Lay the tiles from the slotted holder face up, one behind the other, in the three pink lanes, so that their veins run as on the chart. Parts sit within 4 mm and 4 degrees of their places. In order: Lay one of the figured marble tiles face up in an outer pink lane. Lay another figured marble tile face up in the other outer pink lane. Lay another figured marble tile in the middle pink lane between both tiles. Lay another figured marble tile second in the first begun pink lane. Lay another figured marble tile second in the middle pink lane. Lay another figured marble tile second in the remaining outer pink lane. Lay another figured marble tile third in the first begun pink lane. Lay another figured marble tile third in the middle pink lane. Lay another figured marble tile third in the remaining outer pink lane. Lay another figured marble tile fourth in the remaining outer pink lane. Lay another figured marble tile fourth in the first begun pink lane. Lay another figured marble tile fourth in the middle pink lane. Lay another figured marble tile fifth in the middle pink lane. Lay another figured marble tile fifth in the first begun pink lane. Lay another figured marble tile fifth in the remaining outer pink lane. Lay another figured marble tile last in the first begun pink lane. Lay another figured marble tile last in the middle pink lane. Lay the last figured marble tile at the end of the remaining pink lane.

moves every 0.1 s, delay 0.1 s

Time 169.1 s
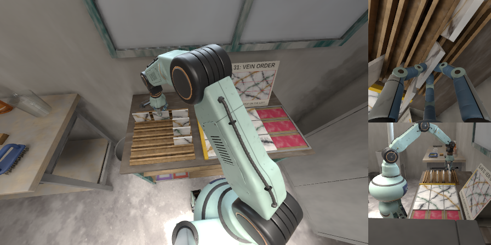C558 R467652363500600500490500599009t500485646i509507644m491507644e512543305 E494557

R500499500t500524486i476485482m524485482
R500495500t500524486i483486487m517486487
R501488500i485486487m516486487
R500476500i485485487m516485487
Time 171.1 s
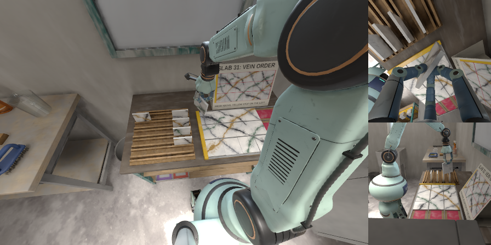C558 R534621360498599510588496548004t500486646i505506643m494506643e549513281 E494557

R566511496502533503500
R565511496502533503500
R566511496502533504500
R568511496502533504500
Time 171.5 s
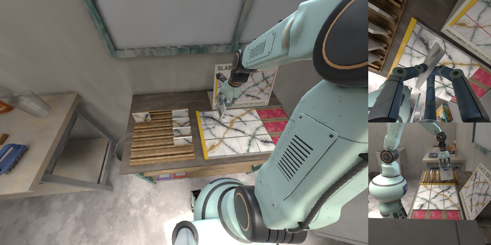C558 R563626358498599514600503499004t500486646i505506643m494506643e558512280 E494557

R570511497502534504500
R568510498502533505500
R566510497503532505500
R566509497503533505500
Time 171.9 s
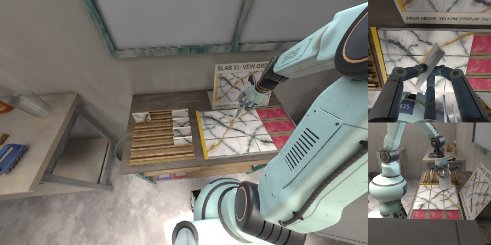C558 R593631357497598518586512451004t500486646i505506643m494506643e569515283 E494557

R565508497502533506500
R567509496502533506500
R568510495502532506500
R566512495502531507500
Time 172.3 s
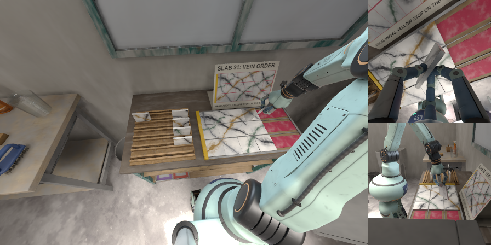C558 R626636355497597523545522413004t500486646i505506643m494506643e583520287 E494557

R561514495502529507500
R549516496501524505500
R534515498501517503500
R519513499501510502500
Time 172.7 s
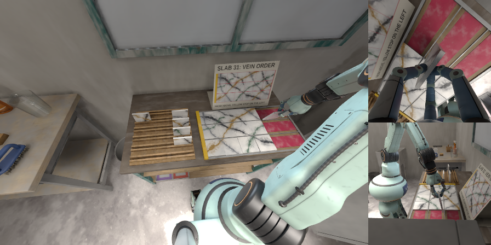C558 R644642354497597525514525404004t500486646i505506643m494506643e596528290 E494557

R508509500501504500500
R502504501
hold
R499500500500500500500
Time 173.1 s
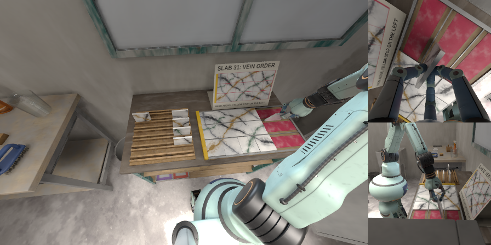C558 R646644354498597526511526404004t500486646i505506643m494506643e598530291 E494557

hold
hold
R498505500502500499500
R495511500504500499500
R494511500504500499500
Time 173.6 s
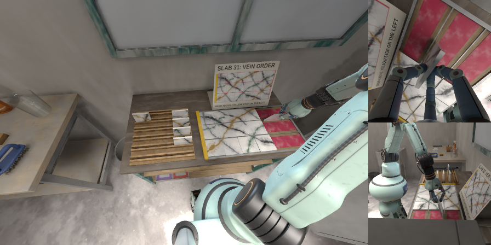C558 R645647354498596528511528405004t500486646i505506643m494506643e598530291 E494557

R494509501
R496507502
R497506501t500517491i485489489m515489489
R498504498503500501500t500506498i495496497m505496497
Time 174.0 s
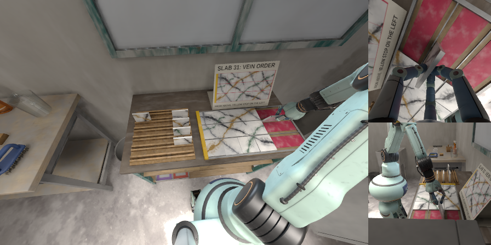C558 R643651355499595531511531405005t500486646i505506643m494506643e599531292 E494557

R500502494507500501500t500499500i501500500m499500500
R500504491511500501500t500497500i503502500m497502500
R500505489512500502500t500496499i504502500m496503500
R502504489508500501500t500483499i518509502m484508502
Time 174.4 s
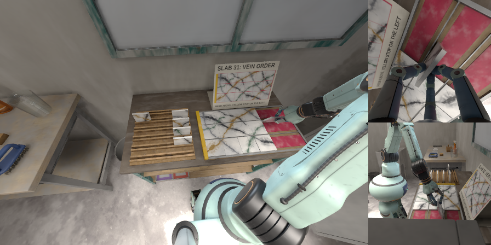C558 R644652351497590544510544411013t500482646i509509643m491509643e601530289 E494557

R502503491502500500500t500478500i526512503m478510503
R501504491499499501500t500483501i527512502m480509503
R502507489498499501500t500493501i522509501
R502511489498500501500i515505500m493502501
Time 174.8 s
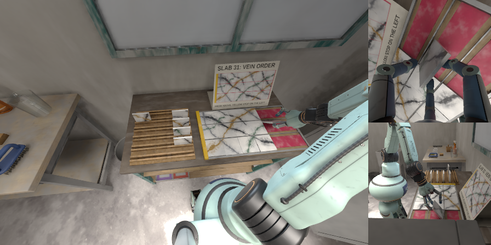C558 R645655346496590543510544411062t500462647i538522646m470519646e603530287 E494557

R501515491498500501500i504500500m495501500
R500517493i495497500m496500500
R500518495i491496501
R500516496i491496500
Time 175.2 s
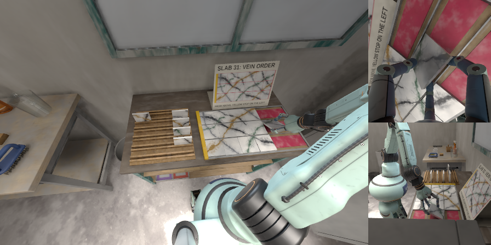C558 R645663344495591542510542410063t500462647i536521647m466520646e606534289 E494557

R500513497i493496500
R500508495i495496500m500499500
R501505493
R501502493m501499500
